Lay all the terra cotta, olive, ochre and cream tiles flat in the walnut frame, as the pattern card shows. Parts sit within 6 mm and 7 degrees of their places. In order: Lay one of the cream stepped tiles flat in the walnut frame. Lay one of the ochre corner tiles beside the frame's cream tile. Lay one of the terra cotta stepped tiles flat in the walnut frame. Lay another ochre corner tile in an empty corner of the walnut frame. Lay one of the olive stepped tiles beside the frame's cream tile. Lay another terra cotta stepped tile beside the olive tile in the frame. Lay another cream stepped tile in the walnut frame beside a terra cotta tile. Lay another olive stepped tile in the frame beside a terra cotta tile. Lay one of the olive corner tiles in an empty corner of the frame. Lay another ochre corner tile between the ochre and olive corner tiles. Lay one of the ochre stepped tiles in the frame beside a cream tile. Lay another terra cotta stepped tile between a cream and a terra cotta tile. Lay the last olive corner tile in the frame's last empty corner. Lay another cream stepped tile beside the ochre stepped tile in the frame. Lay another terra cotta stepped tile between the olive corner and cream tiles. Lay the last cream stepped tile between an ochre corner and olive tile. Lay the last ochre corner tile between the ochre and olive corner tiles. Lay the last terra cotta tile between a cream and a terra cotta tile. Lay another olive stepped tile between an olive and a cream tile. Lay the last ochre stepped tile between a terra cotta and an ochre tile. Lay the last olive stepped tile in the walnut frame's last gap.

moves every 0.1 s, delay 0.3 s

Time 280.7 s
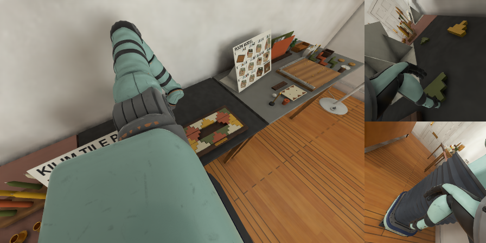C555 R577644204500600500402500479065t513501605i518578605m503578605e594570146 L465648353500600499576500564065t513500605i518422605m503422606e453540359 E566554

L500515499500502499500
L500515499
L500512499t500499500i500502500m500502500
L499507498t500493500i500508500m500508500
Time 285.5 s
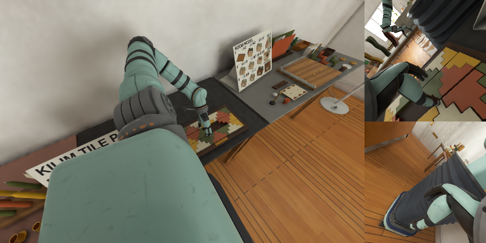C555 R577643204500600500402500479065t513501605i518578605m503578605e594569146 L521645335500600497451502587057t513497605i518427606m504427606e460551362 E566554

L480496519501492500500
L479498521501491500500
L477499523501490500500
L477498523501489500500
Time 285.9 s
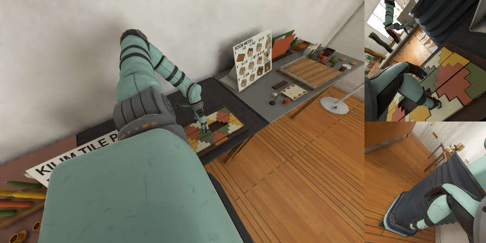C555 R577643204500600500402500479065t513501605i518578605m503578605e594569146 L515643341500600499444501583065t513500605i518422606m504422605e456546361 E566554

L477498522500488500500
L477499521500487500500
L476499522500486500500
L476499521500485500500
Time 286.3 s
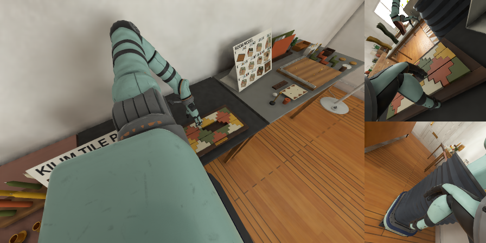C555 R577643204500600500402500479065t513501605i518578605m503578605e594569146 L506642351500600500432500573065t513500605i518422606m504422605e452540359 E566554

L476498521501485500500
L475498520501484500500
L474499519500483500500
L474499518500482500500
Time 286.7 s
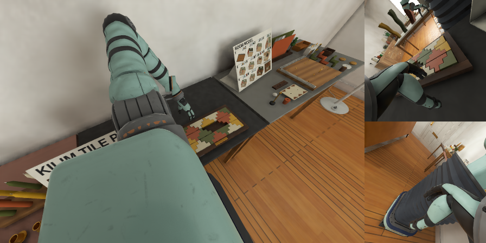C555 R577643204500600500402500479065t513501605i518578605m503578605e594569146 L495643361500600499418501557065t513500605i518422606m504422605e450535357 E566554

L474498517501481500500
L473498516501480500500
L472499514500479500500
L471499513500478500500
